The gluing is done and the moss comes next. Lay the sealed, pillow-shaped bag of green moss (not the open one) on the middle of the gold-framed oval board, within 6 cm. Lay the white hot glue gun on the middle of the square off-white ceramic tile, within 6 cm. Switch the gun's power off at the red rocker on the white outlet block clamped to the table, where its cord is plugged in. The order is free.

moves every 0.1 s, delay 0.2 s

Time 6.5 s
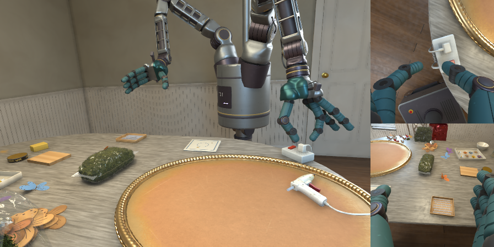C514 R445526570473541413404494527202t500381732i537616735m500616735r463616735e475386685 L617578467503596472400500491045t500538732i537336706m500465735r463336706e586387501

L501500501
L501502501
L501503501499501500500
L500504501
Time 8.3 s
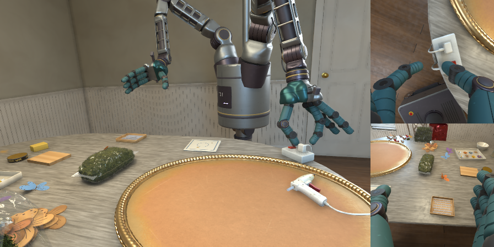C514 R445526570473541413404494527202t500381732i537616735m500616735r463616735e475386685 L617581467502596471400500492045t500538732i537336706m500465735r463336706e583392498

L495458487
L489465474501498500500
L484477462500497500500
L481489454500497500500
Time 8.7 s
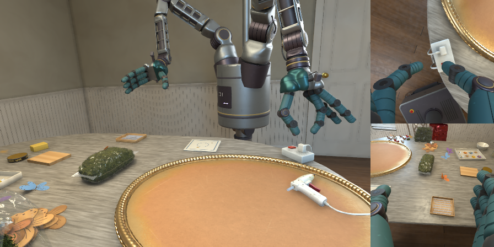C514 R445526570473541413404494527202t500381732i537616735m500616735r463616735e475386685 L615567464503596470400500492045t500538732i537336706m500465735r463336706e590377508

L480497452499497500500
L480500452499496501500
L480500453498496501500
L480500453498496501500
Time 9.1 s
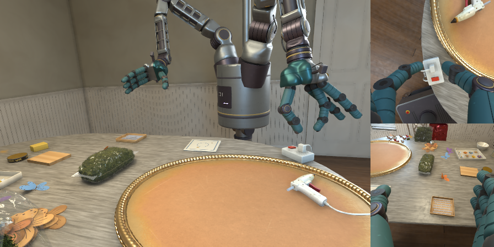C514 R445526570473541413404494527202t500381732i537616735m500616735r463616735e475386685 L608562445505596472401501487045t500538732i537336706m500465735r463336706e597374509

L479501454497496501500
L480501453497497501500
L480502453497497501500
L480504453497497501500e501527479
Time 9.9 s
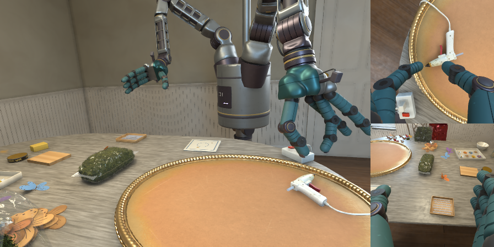C514 R445526570473541413404494527202t500381732i537616735m500616735r463616735e475386685 L591565403509595471404502474045t500538732i537336706m500465735r463336706e602393493

L488521472e498535483
L493519481
L495515488
L497507494
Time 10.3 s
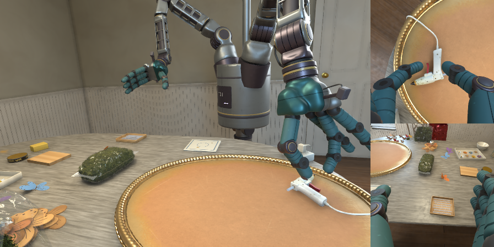C514 R445526570473541413404494527202t500381732i537616735m500616735r463616735e475386685 L585573387510595472404502470045t500538732i537336706m500465735r463336706e601409484

hold
L500498502
hold
hold
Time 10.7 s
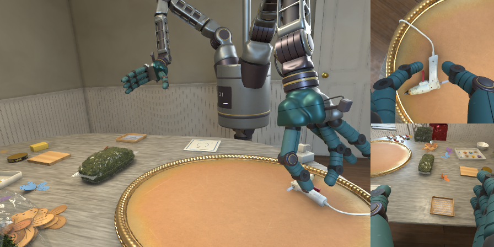C514 R445526570473541413404494527202t500381732i537616735m500616735r463616735e475386685 L583578383510595470404501471045t500538732i537336706m500465735r463336706e600414482

hold
L501499501
L501501501
L501503501
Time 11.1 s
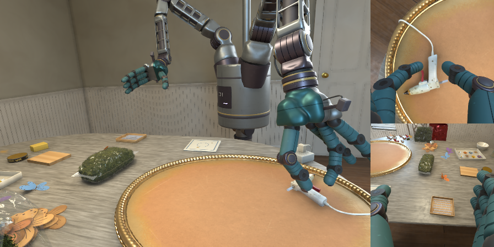C514 R445526570473541413404494527202t500381732i537616735m500616735r463616735e475386685 L583578383509595469404500471045t500538732i537336706m500465735r463336706e600414482

L501504501499499500500
L501504501
L501503501
L501503501
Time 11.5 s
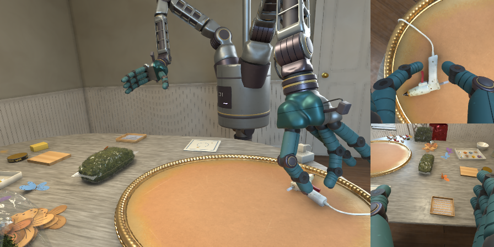C514 R445526570473541413404494527202t500381732i537616735m500616735r463616735e475386685 L583580383509595469404500471045t500538732i537336706m500465735r463336706e599415481

L500503501
L500504501
L501503501
L501503501
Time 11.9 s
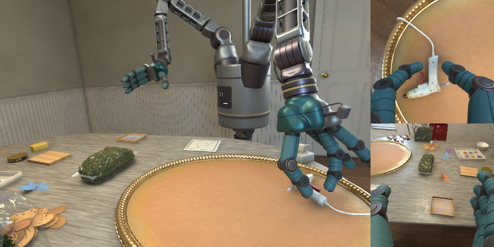C514 R445526570473541413404494527202t500381732i537616735m500616735r463616735e475386685 L583582383510595469404500470045t500538732i537336706m500465735r463336706e599417481

L500503501
L500503502
L500503502
L500504502
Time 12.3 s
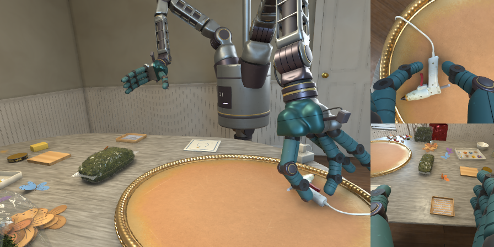C514 R445526570473541413404494527202t500381732i537616735m500616735r463616735e475386685 L583585383510595469404500470045t500538732i537336706m500465735r463336706e598419480

L500504501
L501503501
L501497502
hold
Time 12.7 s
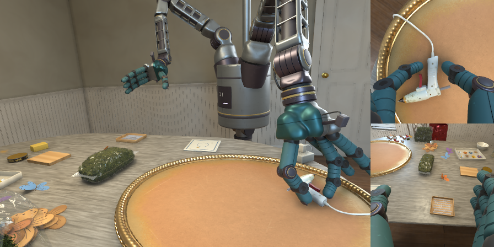C514 R445526570473541413404494527202t500381732i537616735m500616735r463616735e475386685 L583587383509595469404500470044t500537732i537336706m500465735r463336706e598421480

L500498501
hold
hold
hold
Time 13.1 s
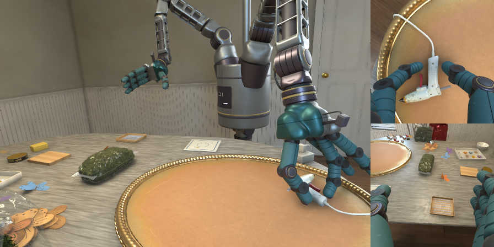C514 R445526570473541413404494527202t500381732i537616735m500616735r463616735e475386685 L583587383509595469404500470044t500538732i537336706m500465735r463336706e598420480

L501498501t500495500m500505500
hold
Lm500505500
Lt500495500m500505500
Lt500495500m500505500
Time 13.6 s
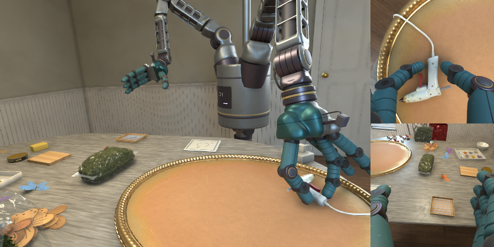C514 R445526570473541413404494527202t500381732i537616735m500616735r463616735e475386685 L583587383509595469404500470038t500535732i537336706m500468735r463336706e598420480

Lm500505500
Lt500495500m500505500
Lt500495500m500505500
Lm500505500
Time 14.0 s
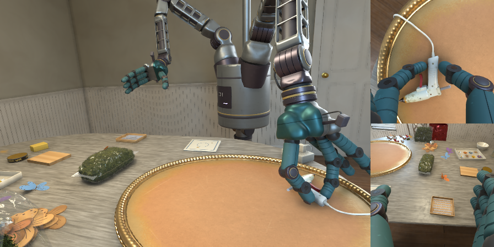C514 R445526570473541413404494527202t500381732i537616735m500616735r463616735e475386685 L583587383509595469404500470027t500529732i537336706m500475735r463336706e598420480

Lt500499500m500501500
Lt500492497i500504504m500514495r500504504
Lt500482492i500510508m500528487r500510508
Lt500474488i500510508m500539480r500510508
Lt500476490i500510508m500535483r500510508
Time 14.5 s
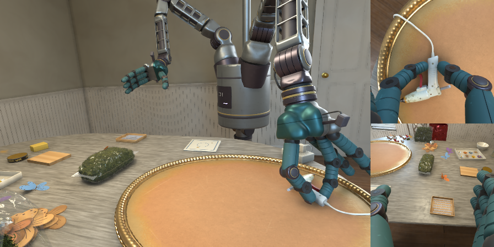C514 R445526570473541413404494527202t500381732i537616735m500616735r463616735e475386685 L583587383509595469404500470019t500526732i537337708m500479734r463337708e598420480

L500495501t500481493i500510507m500529487r500510507
L500490501t500487495i500510507m500521491r500510507
L500484501t500489496i500511507m500517493r500511507
L500479501i500511507r500511507
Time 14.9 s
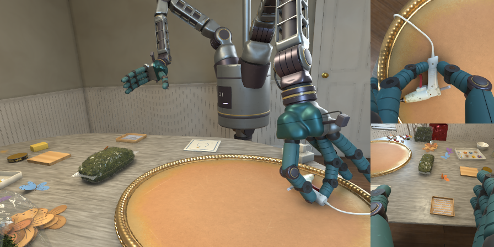C514 R445526570473541413404494527202t500381732i537616735m500616735r463616735e475386685 L584586383510595469404500470018t500525731i537351719m500479734r463351718e598420480

L500474501i500511506r500511506
L500470501t500486495i500511506m500522491r500511506
L501475501t500484494i500511506m500526489r500511506
L501486501t500481493i500510505m500530487r500510505
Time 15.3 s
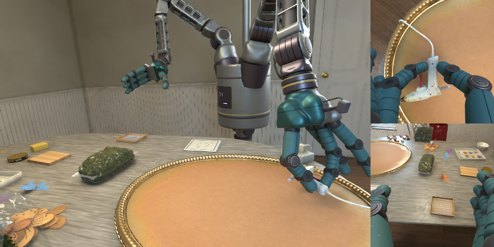C514 R445526570473541413404494527202t500381732i537616735m500616735r463616735e475386685 L583579383509594468404500471018t500525731i537363726m500479734r463363726e600414482

Lt500479491i500506503m500533484
Lt500476490m500537482
Lt500475490m500539481
hold
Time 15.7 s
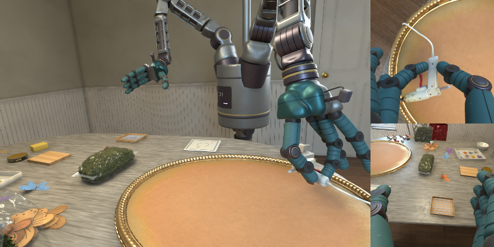C514 R445526570473541413404494527202t500381732i537616735m500616735r463616735e475386685 L583573383510595469404500471018t500525731i537375732m500479734r463375732e601411483

hold
hold
hold
hold
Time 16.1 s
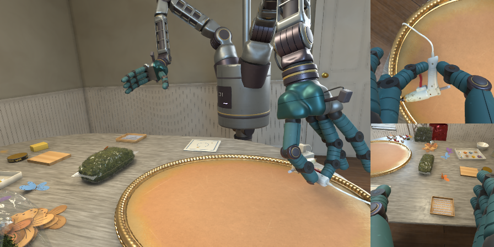C514 R445526570473541413404494527202t500381732i537616735m500616735r463616735e475386685 L583573383510595469404500470017t500525731i537375732m500479734r463376732e601411483

hold
hold
hold
L495492510
L489487519
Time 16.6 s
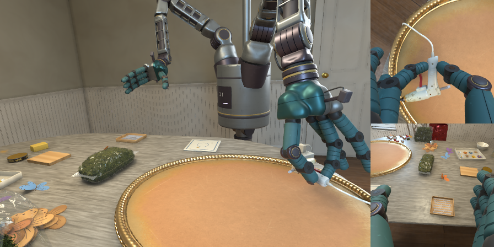C514 R445526570473541413404494527202t500381732i537616735m500616735r463616735e475386685 L583573383510595469404500470017t500525731i537375732m500479734r463376732e601411483

L482484529500502500500e483480513
L478485536500504499500
L475487542501505499500
L473490544501506499500
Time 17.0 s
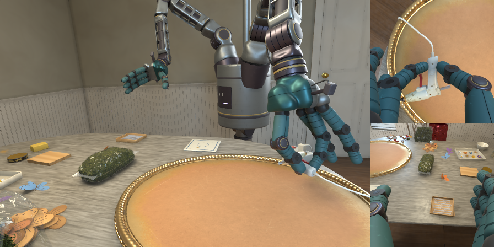C514 R445526570473541413404494527202t500381732i537616735m500616735r463616735e475386685 L577569392508594468404499473017t500525731i537375732m500479734r463376732e598404487

L473493545501508499500
L472495546501509499500
L473497546502509499500e475487517
L472498546502509499500e473489518
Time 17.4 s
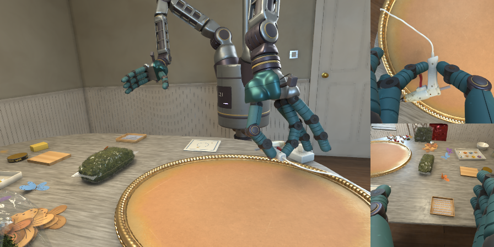C514 R445526570473541413404494527202t500381732i537616735m500616735r463616735e475386685 L567566408505594467402499481017t500525731i537375732m500479734r463376732e589393495

L472499546501509499500e472491519
L473499546501509499500e469492522
L474499545501510499500e467493524
L474499544501510499500
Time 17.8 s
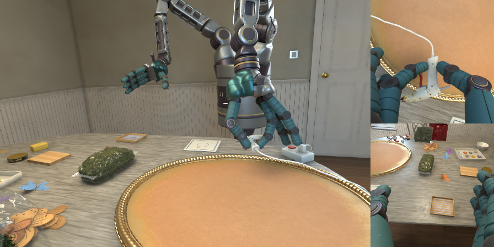C514 R445526570473541413404494527202t500381732i537616735m500616735r463616735e475386685 L553566429500594467400499497017t500525731i537375732m500479734r463376732e576386505

L475499543501509499500
L475500542501509499500
L475500542500509499500
L475500543500509498500
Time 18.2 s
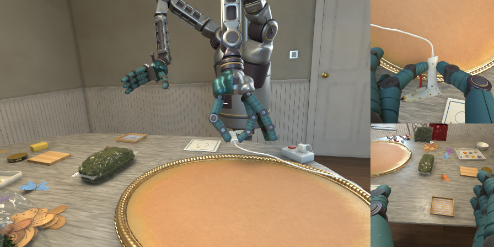C514 R445526570473541413404494527202t500381732i537616735m500616735r463616735e475386685 L541566447495594467401499512017t500525731i537375732m500479734r463376732e559383519

L474499544500509498500
L474500545500509499500
L474501546500508499500
L473502545500508499500
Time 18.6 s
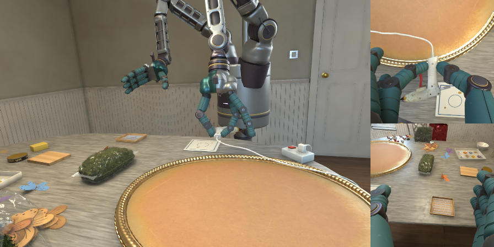C514 R445526570473541413404495527202t500381732i537616735m500616735r463616735e475386685 L528566465491594468404500526017t500525731i537375732m500479734r463376732e541383537

L473505544500507500500
L474510543501505500500
L475515540501503500500
L478520536500502500500
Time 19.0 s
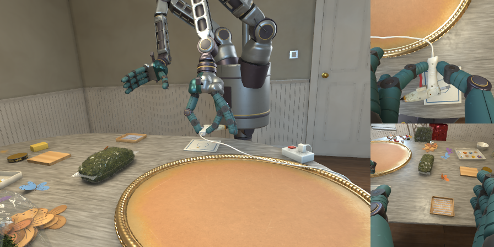C514 R445526570473541413404495527202t500381732i537616735m500616735r463616735e475386685 L518568482488594469407500536017t500525731i537375732m500479734r463376732e527386558

L484523528
L488523520
L493520513
L496516508
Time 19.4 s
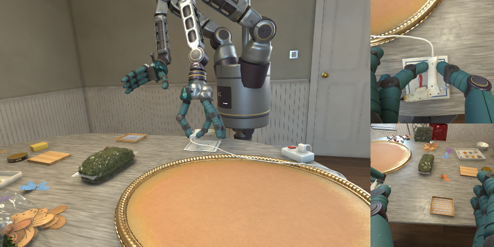C514 R444526570473541413404495527202t500381732i537616735m500616735r463616735e475386685 L508577497488594469408500538017t500525731i537375732m500479734r463376732e515395574

L500510504
hold
L501499500
L501498500
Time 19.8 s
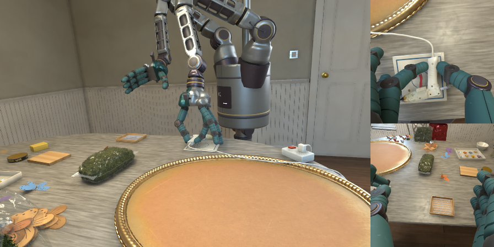C514 R444526570473541413404495527202t500381732i537616735m500616735r463616735e475386685 L505584501488594470408500538017t500525731i537375732m500479734r463376732e510404579

hold
hold
hold
L502498499
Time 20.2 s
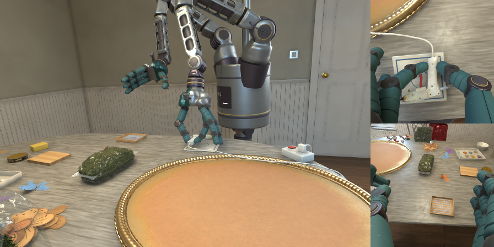C514 R444526570473541413404495527202t500381732i537616735m500616735r463616735e475386685 L505584501487594470408500539017t500525731i537375732m500479734r463376732e509404579

hold
hold
L501499500
hold
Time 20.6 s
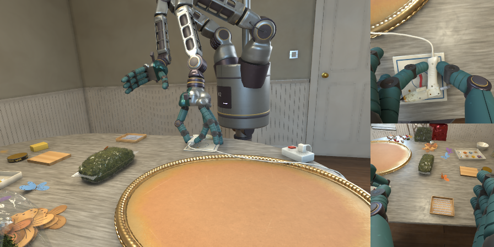C514 R444526570473541413404495527202t500381732i537616735m500616735r463616735e475386685 L505584501487594470408500539017t500525731i537375732m500479734r463376732e509404579

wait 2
L501500500
L501503500
L501504500
L501504500
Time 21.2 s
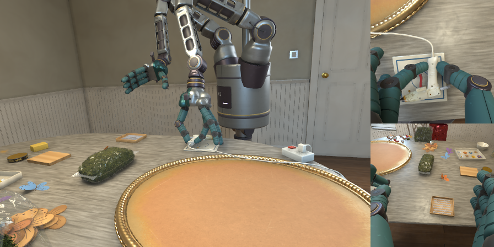C514 R444526570473541413404495527202t500381732i537616735m500616735r463616735e475386685 L505585501487594470408500539017t500525731i537375732m500479734r463376732e509404579

L501504500
L501504500
L501504500
L501504501
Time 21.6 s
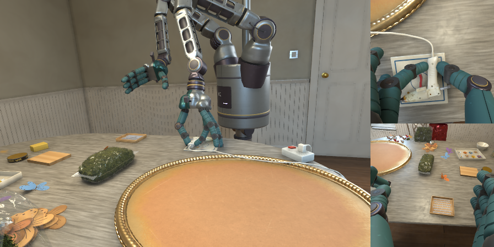C514 R444526570473541413404495527202t500381732i537616735m500616735r463616735e475386685 L505588501487594470408500539017t500525731i537375732m500479734r463376732e508407579

L502504501
L501498500
hold
L501499500
